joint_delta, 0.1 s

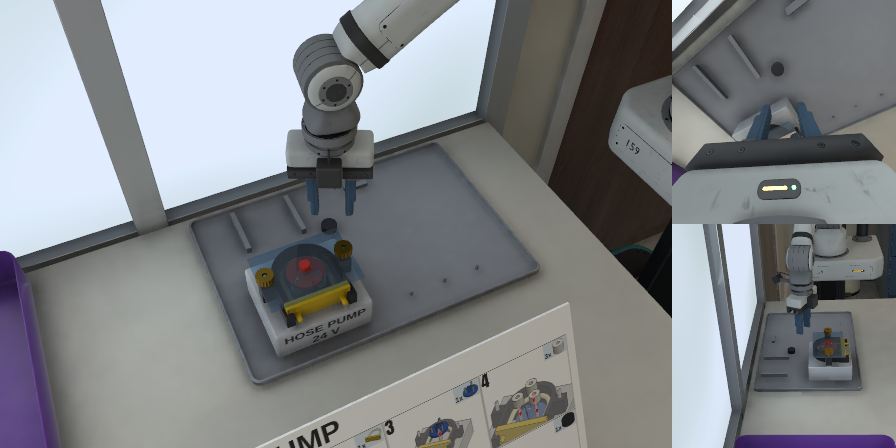R joints 9 45 83 0 52 107, 674 -97 105, 0 1 -100, -90 44 1, 37. Torso joints 480. Camera 926 492 794, -26 -60 -75, -91 41 -1

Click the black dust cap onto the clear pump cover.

R532523510498468309500
